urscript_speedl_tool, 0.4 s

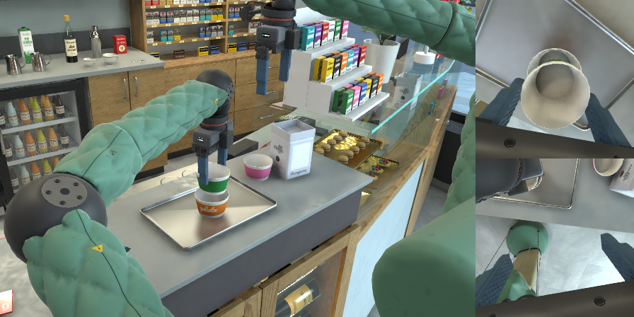R 88 262 903, 0 100 0, 46 0 89, 110. L -40 493 909, 1 100 0, 46 0 89, 75. Camera 609, 2 45 89, 100 -4 0

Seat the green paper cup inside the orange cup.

speedl(in_tool([-0.001, 0.001, 0.000, 0.00, 0.00, 0.00]), a=5) # right
rq_move(0) # right
speedl(in_tool([0.006, -0.003, 0.073, 0.00, 0.02, 0.00]), a=5) # left
rq_move(93) # left
